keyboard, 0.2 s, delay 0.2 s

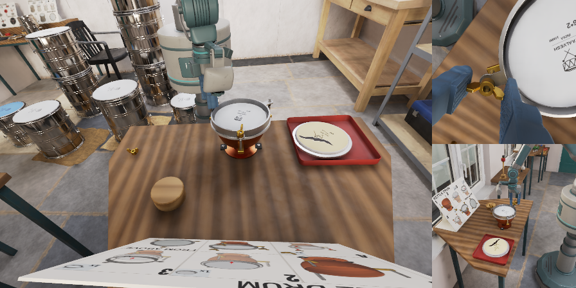R -44 320 548, 0 100 0, 35 0 -94, 39. Base. Camera 476, -7 66 75, 99 10 0

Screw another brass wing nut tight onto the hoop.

> a1 z26
